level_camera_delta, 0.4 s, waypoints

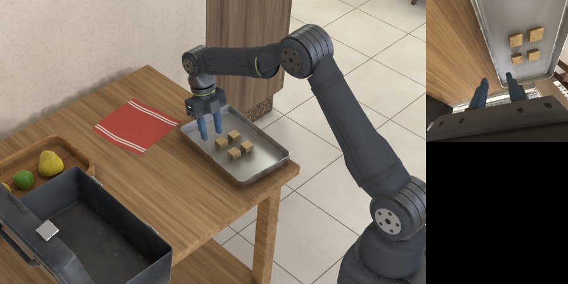R 17 1336 1529, 17 96 -23, 79 0 61, 40. Camera 1449, 1 67 74, 100 -2 0

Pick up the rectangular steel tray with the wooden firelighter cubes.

R492558499500500500500
